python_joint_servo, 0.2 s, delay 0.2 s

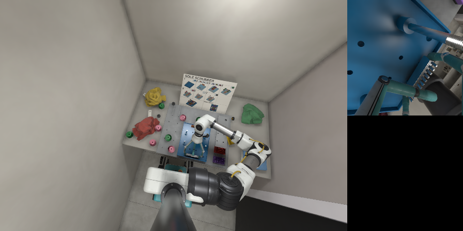R joints 48 45 -78 109 -98 93 68, 236 -112 814, -48 4 -88, -87 8 48, 102, tips 0 54 154, 52 28 200, -51 31 200. Torso joints 416. Base. Camera 43 3 1918, 40 7 -92, 16 -99 0
arm.servo_j([0.829, 0.782, -1.355, 1.905, -1.717, 1.631, 1.182])
arm.gripper.move(0.102)
arm.move_thumb(0.000, 0.054, 0.154)
arm.move_index(0.052, 0.028, 0.200)
arm.move_middle(-0.051, 0.031, 0.200)
torso.move(0.416)
base.move(0.000, 0.000, 0.000)

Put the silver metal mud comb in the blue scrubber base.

arm.servo_j([0.826, 0.781, -1.356, 1.901, -1.720, 1.628, 1.178])
arm.gripper.move(0.088)
arm.move_index(0.046, 0.028, 0.199)
arm.move_middle(-0.031, 0.028, 0.199)
